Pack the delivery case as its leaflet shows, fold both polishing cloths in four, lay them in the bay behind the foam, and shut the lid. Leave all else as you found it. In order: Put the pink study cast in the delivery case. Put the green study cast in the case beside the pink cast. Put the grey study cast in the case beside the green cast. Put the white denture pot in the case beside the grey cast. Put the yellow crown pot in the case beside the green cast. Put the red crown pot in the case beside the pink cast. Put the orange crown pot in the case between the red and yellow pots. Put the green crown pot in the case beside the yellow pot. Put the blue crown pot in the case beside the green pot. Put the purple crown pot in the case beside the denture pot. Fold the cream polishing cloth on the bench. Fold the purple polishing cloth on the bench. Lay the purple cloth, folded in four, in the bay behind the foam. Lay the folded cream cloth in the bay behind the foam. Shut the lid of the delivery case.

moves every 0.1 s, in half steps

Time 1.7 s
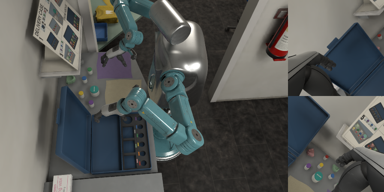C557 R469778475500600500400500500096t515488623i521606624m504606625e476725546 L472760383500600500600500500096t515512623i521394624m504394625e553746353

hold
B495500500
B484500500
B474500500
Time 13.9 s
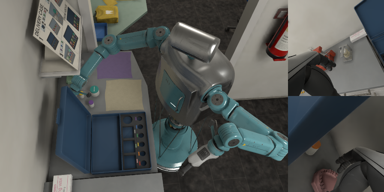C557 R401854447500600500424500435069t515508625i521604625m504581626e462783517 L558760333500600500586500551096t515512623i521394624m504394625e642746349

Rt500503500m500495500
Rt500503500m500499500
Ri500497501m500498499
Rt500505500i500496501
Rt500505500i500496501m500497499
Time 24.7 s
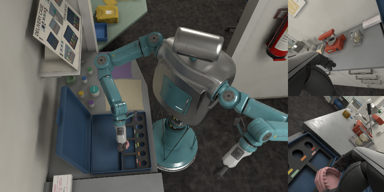C557 R483839386500600500504500400052t516514624i523578628m504582626e455783478 L590760333500600500571500570096t515512623i521394624m504394625e668746368

R537524422498484501500
R532528426498484501500
R524526441500488500500
R516520457500492500500
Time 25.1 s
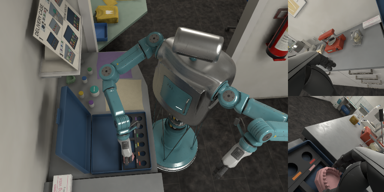C557 R490845371500600500515500401052t516514624i523578628m504582626e463785462 L590760333500600500571500570096t515512623i521394624m504394625e668746368

R508510479
hold
hold
hold
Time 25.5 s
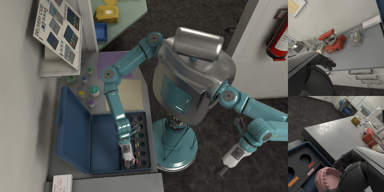C557 R491846368500600500517500401052t516514624i523578628m504582626e465786460 L589760333500600500571500570096t515512623i521394624m504394625e668746368

R500504500
R500508500
R500512500
R500512500
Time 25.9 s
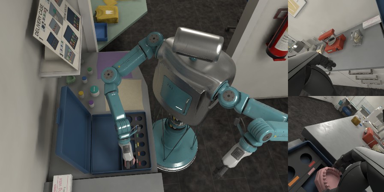C557 R491848368500600500517500401052t516514624i523578628m504582626e465786460 L590760333500600500571500570096t515512623i521394624m504394625e668746368

R500510500
R500510500
R500512500
R500512500
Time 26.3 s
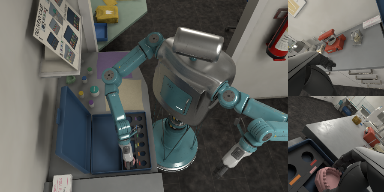C557 R491850368500600500517500401052t516514624i523578628m504582626e466788459 L590760333500600500571500570096t515512623i521394624m504394625e668746368

R500510500498500501500
R502510499
R502512501
R500512500
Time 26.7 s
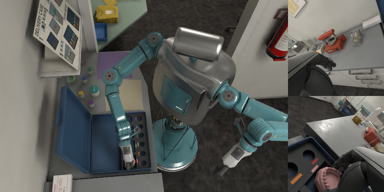C557 R491853368500600499517499401052t516514624i523578628m504582626e467789460 L590760333500600500571500570096t515512623i521394624m504394625e668746368

R500510500
R500500500
Rm500495499
hold
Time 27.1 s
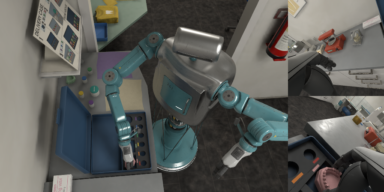C557 R491853368500600499517499401051t515513624i523578628m504581626e467789460 L589760333500600500571500570096t515512623i521394624m504394625e668746368

hold
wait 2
Rt500504500i500499500m500499500
Rt498487499i500499500m500500501
Ri500499500m500499500
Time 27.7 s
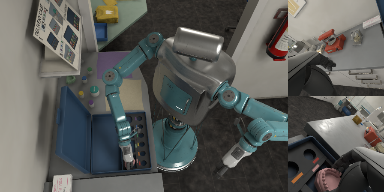C557 R491853368500600499517499401057t514507624i523578628m504581626e467789460 L590760333500600500571500570096t515512623i521394624m504394625e668746368

Rt498488499
Rt499494500i500501500m500501500
Rt500499500m500501500
Rt501503500
hold
Rt500503500
hold
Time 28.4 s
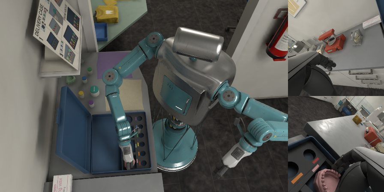C557 R491853368500600499517499401061t514503624i523578628m504581626e467789460 L590760333500600500571500570096t515512623i521394624m504394625e668746368

hold
hold
hold
R499500498
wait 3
R500488500
R501476502
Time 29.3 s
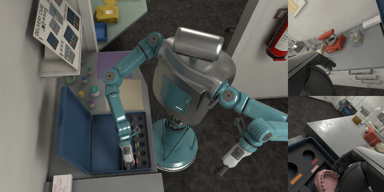C557 R491852368500600499517499401061t514504624i523578628m504582626e467789459 L590760333500600500571500570096t515512623i521394624m504394625e668746368

R500462508500502500500
R499454517502506499500
R497452524500512500500t500501501
R494456529500516500500
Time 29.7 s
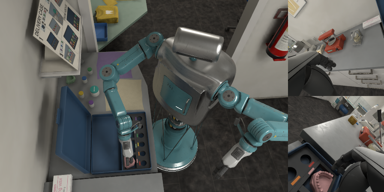C557 R491843371500600499512499401061t514504624i523578628m504582626e463785463 L590760333500600500571500570096t515512623i521394624m504394625e668746368

R496468526500516500500
R496480520500514500500
R497492509
R499498502
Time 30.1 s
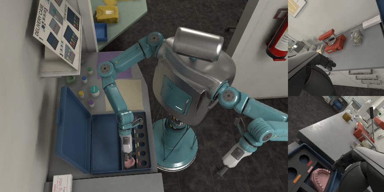C557 R490839375500600499503499400060t514504625i523578628m504582626e460783466 L590760333500600500571500570096t515512623i521394624m504394625e668746368

hold
hold
R491498513502508499500t501502500i498509498m500506500
R481494527502518499500t501496500i498515498m500511500
R471490542500528500500t501490500i499519498m500516500
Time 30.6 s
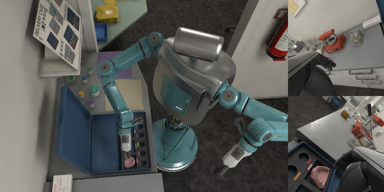C557 R488838378500600500497500400067t514505625i521586626m504587626e459783469 L590760333500600500571500570096t515512623i521394624m504394625e668746368

R465488550500534500500t501488499i500514499m500514499
R462488555500538500500i500509499
R461488556502538499500t500496500
R462490555502538499500t500498500
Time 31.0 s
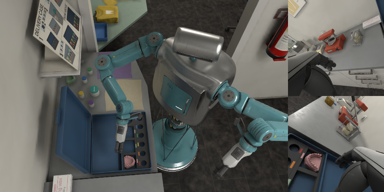C557 R480835389500600500470500404093t515493624i521601625m504601625e455783479 L590760333500600500571500570096t515512623i521394624m504394625e668746368

R462490555500538500500
R463490557500538500500
R462492560502538499500
R464494559502536499500
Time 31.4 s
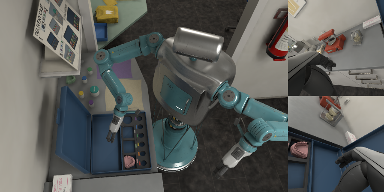C557 R473833402500600499445500417094t515492624i521601625m504601625e453783489 L590760333500600500571500570096t515512623i521394624m504394625e668746368

R464494559502536499500
R466496559502538499500
R466498559501538502500
R466500559501538502500
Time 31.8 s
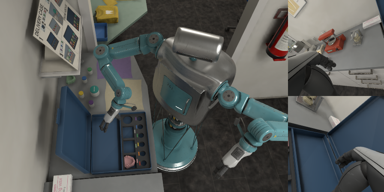C557 R465832414500600499424500435094t515492624i521601625m504601625e452782497 L590760333500600500571500570096t515512623i521394624m504394625e668746368

R468500560500538500500
R469500562498538501500
R469500562498536501500
R469500562498536501500
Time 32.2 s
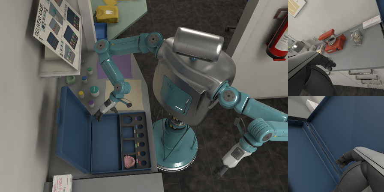C557 R458832427500600498409499458094t515492624i521601625m504601625e452782507 L590760333500600500571500570096t515512623i521394624m504394625e668746368

R467500562497538503500
R469500564497538503500
R469498564497538503500
R471500563494536502500
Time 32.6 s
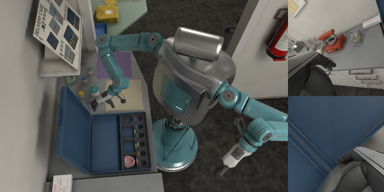C557 R452832441497600495401496485094t515492624i521601625m504601625e453780516 L590760333500600500571500570096t515512623i521394624m504394625e668746368

R471502561494536502500
R471502561495538504500
R471500561495538504500
R472500559495536504500
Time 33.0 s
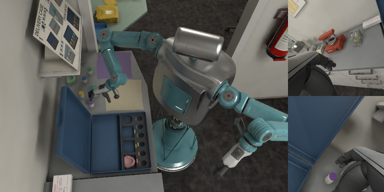C557 R445832454493599492401494512094t515492624i521601625m504601625e455778525 L590760333500600500571500570096t515512623i521394624m504394625e668746368

R473500556497536503500
R473500556497538503500
R473502556495538506500
R475504556496536507500
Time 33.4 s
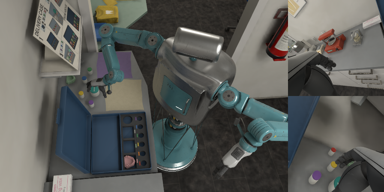C557 R440832466488599491408493539094t515492624i521601625m504601625e457775532 L590760333500600500571500570096t515512623i521394624m504394625e668746368

R475504556496536507500
R475504556496538507500
R476504553496538507500
R478506551496536507500
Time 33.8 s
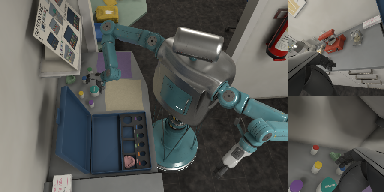C557 R434833478480598492423490563094t515492624i521601625m504601625e459773536 L590760333500600500571500570096t515512623i521394624m504394625e668746368

R476506551497536509500
R478508551497536509500
R478508551497536509500
R478508551497536509500
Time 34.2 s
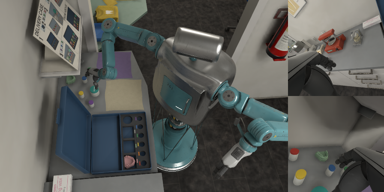C557 R429835489472596495443487581094t515492624i521601625m504601625e461772539 L590760333500600500571500570096t515512623i521394624m504394625e668746368

R479508546499536509500
R484508536498528507500
R489506524497520505500
R494502514
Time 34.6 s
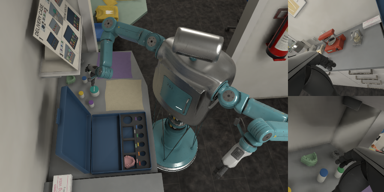C557 R425836497466594500462487591094t515492624i521601625m504601625e462771540 L589760333500600500571500570096t515512623i521394624m504394625e668746368

hold
hold
hold
R487504506501504504500
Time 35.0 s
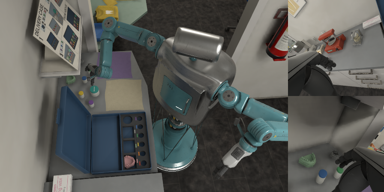C557 R425836498466594500463486592094t515492624i521601625m504601625e462771541 L590760333500600500571500570096t515512623i521394624m504394625e668746368

R471506513500510506500
R454510522500514508500
R443514526500518508500
R437518526500518506500
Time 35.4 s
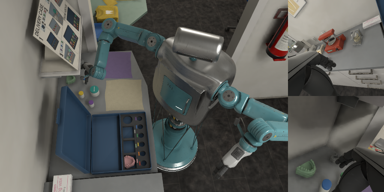C557 R414839503461592505475484595094t515492624i521601625m504601625e461773539 L590760333500600500571500570096t515512623i521394624m504394625e668746368

R436522524499518504500
R436524522498518501500
R434524518498516499500
R433526512496514493500
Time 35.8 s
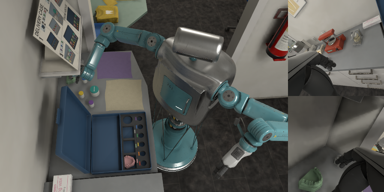C557 R402843507462592508486485598094t515492624i521601625m504601625e459776534 L590760333500600500571500570096t515512623i521394624m504394625e668746368

R436528509493514490500
R449524505493512490500
R466516504495508491500
R482506501
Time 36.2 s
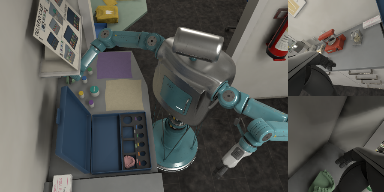C557 R391849509471595507494491599094t515492624i521601625m504601625e457781527 L589760333500600500571500570096t515512623i521394624m504394625e668746368

hold
hold
hold
R500502500498500501500
R498506501498500499500
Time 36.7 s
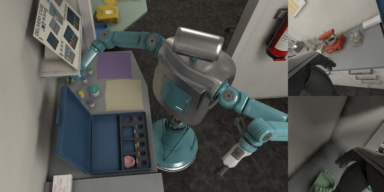C557 R391849508470595506493491599094t515492624i521601625m504601625e457781526 L590760333500600500571500570096t515512623i521394624m504394625e668746368

R496508501497500497500
R494510502497500497500
R494510502497500497500
R496510501497502497500
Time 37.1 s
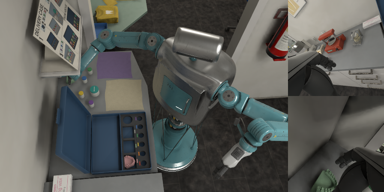C557 R390851509472596504493494600094t515492624i521601625m504601625e456781526 L590760333500600500571500570096t515512623i521394624m504394625e668746368

R496510501497502497500
R495510504497500497500
R495510504497500497500
R494510502497500497500
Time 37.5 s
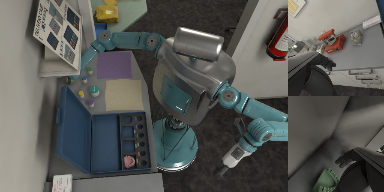C557 R389853509475597502494496600094t515492624i521601625m504601625e456782524 L590760333500600500571500570096t515512623i521394624m504394625e668746368

R496510501497500497500
R496510501497502497500
R496510501497502497500
R494510502497500497500
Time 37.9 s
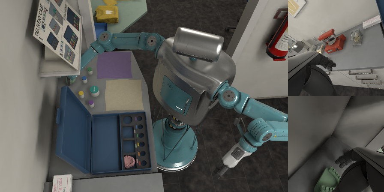C557 R388855509477597500495498600094t515492624i521601625m504601625e456783523 L590760333500600500571500570096t515512623i521394624m504394625e668746368

R494510502497500497500
R496506501
R498502501
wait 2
Rt500506500i500494500m500494500
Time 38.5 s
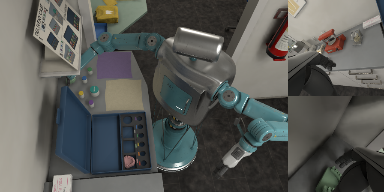C557 R388856510479598499495500600094t515492624i521601625m504601625e456784522 L590760333500600500571500570096t515512623i521394624m504394625e668746368

hold
Rt500505500i500495500m500494500
Rt500505500i500495500m500494500
Rt500505500i500494500m500494500
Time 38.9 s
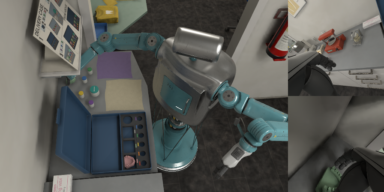C557 R388856510479598499495500600080t515499624i521594625m504594625e456784522 L590760333500600500571500570096t515512623i521394624m504394625e668746368

Rt500505500m500495500
Rt500505500i500495500m500495500
Rt500505500i500494500m500495500
Rt500505500i500494500m500495500
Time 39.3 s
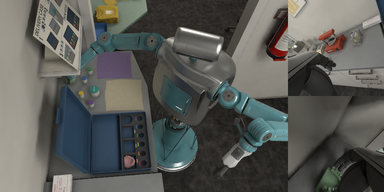C557 R388856510479598499495500600067t515505624i521587625m504587625e456784522 L590760333500600500571500570096t515512623i521394624m504394625e668746368

Rt500505500i500495500m500495500
Rt500505500i500495500m500495500
Rt500505500i500495500m500495500
Rt500505500i500499500m500495500
